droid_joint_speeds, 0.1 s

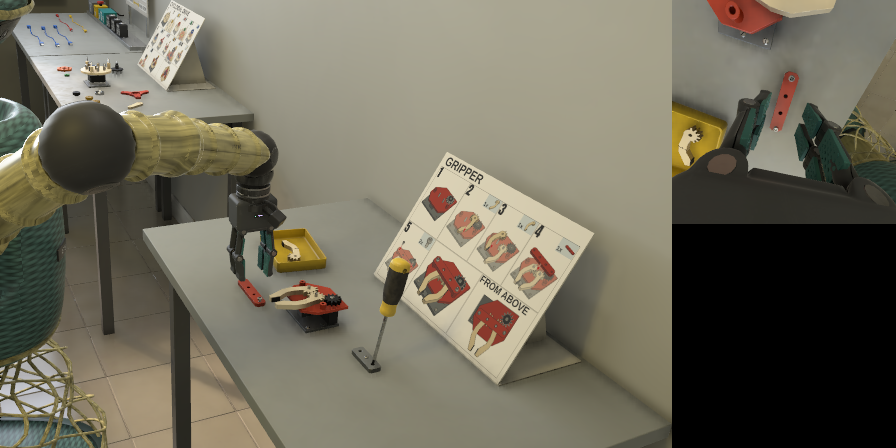R joints 134 37 56 121 -62 -71 -45, 590 -96 66, 0 0 -100, -91 -41 0, 44. Torso joints 405. Base. Camera 626 -1440 769, 8 91 -41, 100 -6 7

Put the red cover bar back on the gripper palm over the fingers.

[-0.07, -0.02, -0.08, 0.04, -0.10, 0.11, 0.03, 0.61, -0.001, 0.000, 0.000, 0.00]
